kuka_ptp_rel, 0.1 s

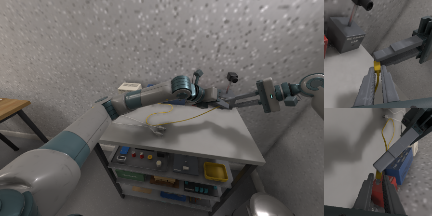R joints 67 39 -44 92 -77 73 -113, 693 -114 126, 17 81 -56, 29 50 81, 21. L joints 74 26 -65 112 -125 56 71, 667 -91 120, 49 -72 -49, -43 -69 59, 14. Torso joints 561. Base. Head 20 36. Camera 138 28 451, 76 27 -60, 33 -94 0

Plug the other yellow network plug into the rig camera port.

R: GRIP(25.8)
L: GRIP(0.0)
